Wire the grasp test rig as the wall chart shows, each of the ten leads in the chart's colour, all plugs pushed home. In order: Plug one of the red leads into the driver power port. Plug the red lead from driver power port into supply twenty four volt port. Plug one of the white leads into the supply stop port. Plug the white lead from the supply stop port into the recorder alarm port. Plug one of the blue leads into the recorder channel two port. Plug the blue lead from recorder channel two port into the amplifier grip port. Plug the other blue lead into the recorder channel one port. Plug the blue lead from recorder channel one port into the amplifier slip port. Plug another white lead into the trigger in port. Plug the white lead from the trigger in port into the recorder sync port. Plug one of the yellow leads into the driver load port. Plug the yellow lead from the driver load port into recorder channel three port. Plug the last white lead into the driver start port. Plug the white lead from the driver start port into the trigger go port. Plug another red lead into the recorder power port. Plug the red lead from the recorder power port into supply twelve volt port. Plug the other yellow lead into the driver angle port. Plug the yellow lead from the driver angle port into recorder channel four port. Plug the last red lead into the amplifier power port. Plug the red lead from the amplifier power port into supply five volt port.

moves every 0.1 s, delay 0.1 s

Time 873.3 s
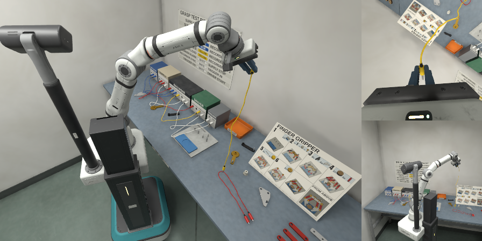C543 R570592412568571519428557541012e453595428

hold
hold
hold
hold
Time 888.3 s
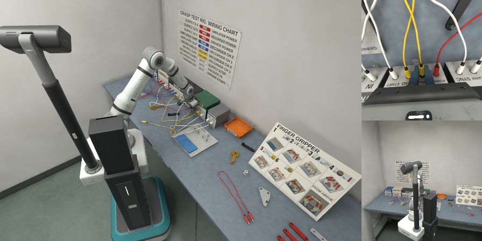C543 R530742535526595519442500581012e470615487

hold
hold
R506499504
R503499502
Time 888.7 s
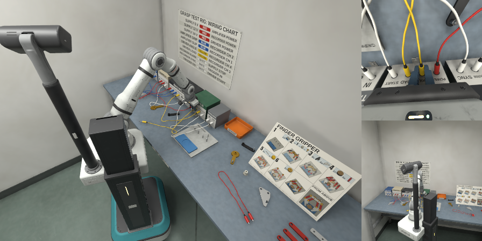C543 R532742536525595519442500581012e470616487

R500499499
R499499499
hold
hold
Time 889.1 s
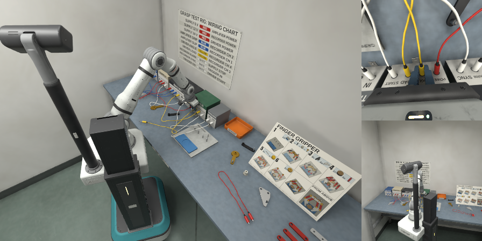C543 R532743536526594520442499581012e470615487

R499499499500500500515
hold
hold
hold
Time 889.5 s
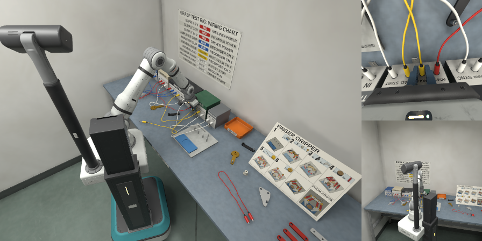C543 R531742536526594520442499581022e470615487

hold
hold
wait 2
R493486495500499500500
R484472491500497500500
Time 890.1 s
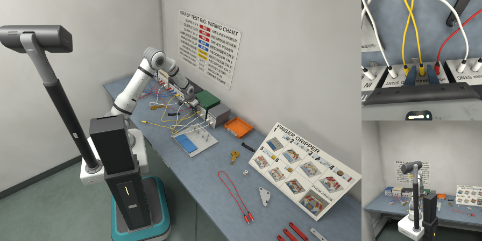C543 R531742536527594520442499581027e469615487

R474466488500490499500
R467469487500481500500
R464475489500475500500
R463481490500472500500
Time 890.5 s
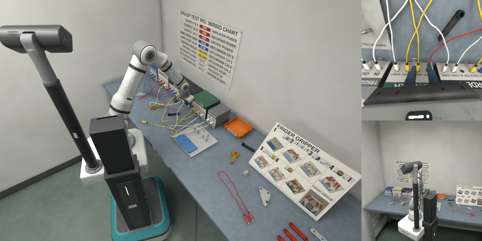C543 R519728531523594525426500568027e459604478

R462487491500470500500
R462490492500470501500
R461493492500470501500
R460496493500470500500
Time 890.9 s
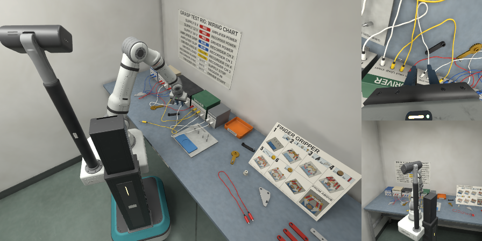C543 R504723528512594532406500534027e450597470

R460499493500470500500
R460502492500470501500
R460504491500470501500
R460506491500470500500
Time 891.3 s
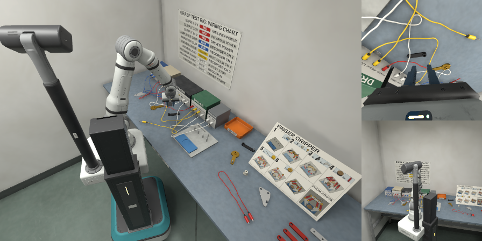C543 R485722524494594534401500484027e444594467

R460508491500470500500
R461509491500470500500
R462510491500471500500
R462511491499471501500
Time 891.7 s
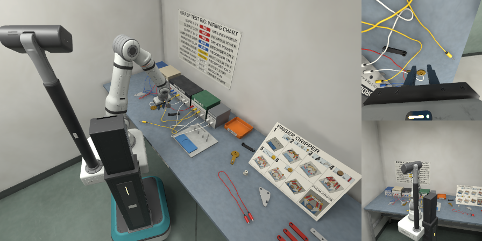C543 R467726520481594529418501442027e442593467

R463513490499470501500
R464514490500470500500
R465513490500472500500
R467513491500475500500
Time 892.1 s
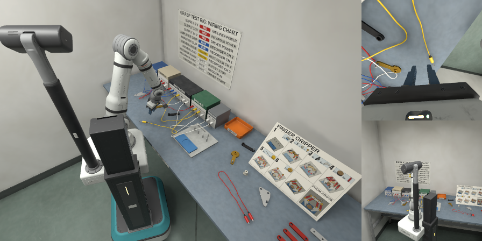C543 R451732516470594517452500412027e440594471

R471512492500481500500
R476510494500487501500
R486506496500493501500
hold
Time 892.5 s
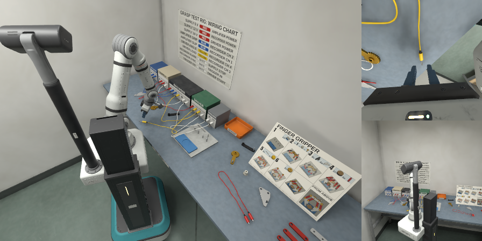C543 R439737513467594508476500403027e438596477

hold
hold
R500500500
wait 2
R500513502
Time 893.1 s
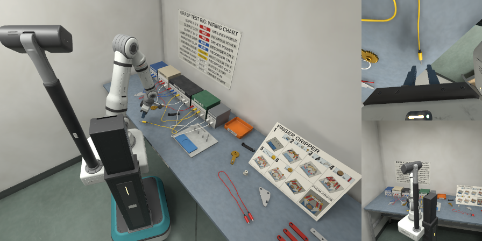C543 R439737513467594508477500403027e438596478

R499526503
R499530503
R499526502
R500520500500500499500
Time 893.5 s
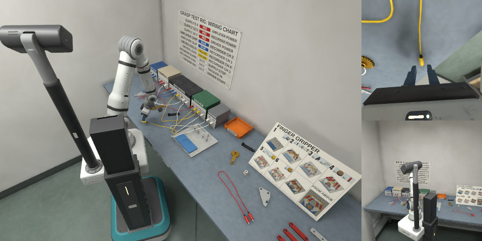C543 R438744514466594508476500403027e443602486

R500515499
R500510499
R500505500
R500502500
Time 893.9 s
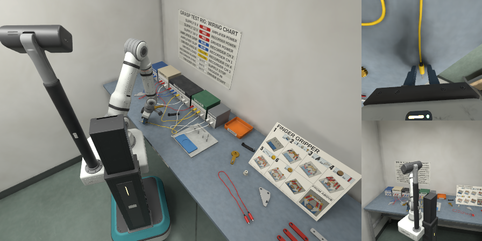C543 R438753514467594508477500403027e447607493

R500501500500500500473
hold
hold
hold
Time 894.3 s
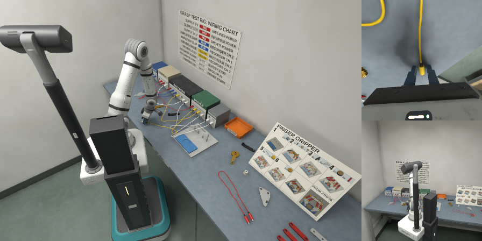C543 R438753514467594509476501403022e447607493

hold
hold
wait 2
R500485500500501500500
R500468502500504500500
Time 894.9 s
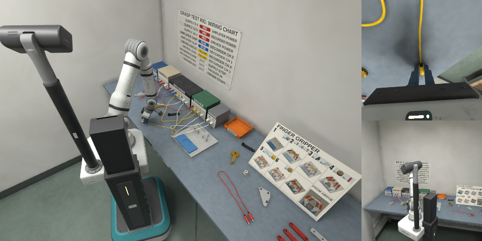C543 R438753514467594509476501403012e447607493

R501453503500511500500
R502446504500518500500
R503442504500523500500
R502440504500525501500
